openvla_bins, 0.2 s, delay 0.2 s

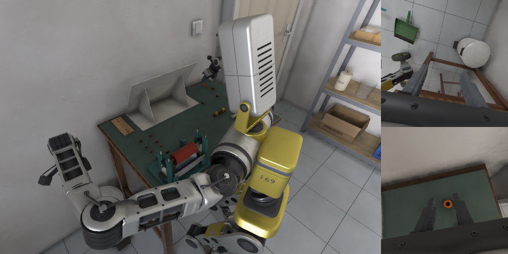R 101 -335 1527, -39 34 86, 75 -42 51, 32. L -375 210 765, -3 76 65, -68 -49 55, 60. Base. Camera 805, 2 -76 -65

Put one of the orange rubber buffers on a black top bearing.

129 138 136 128 128 128 75 128 128 128 128 128 128 140 128 128 128
